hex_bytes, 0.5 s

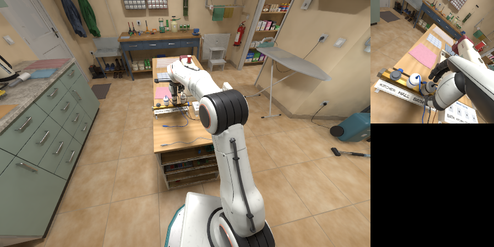R -77 539 751, 0 100 0, -10 0 100, 56, tips 21 28 177, 34 105 178, 9 105 178, -14 57 94, -30 56 84. Camera 686, 0 74 68, 100 0 0

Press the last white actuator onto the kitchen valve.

7AC7B142D81880383B970800800800800800800800800800800800800800800800
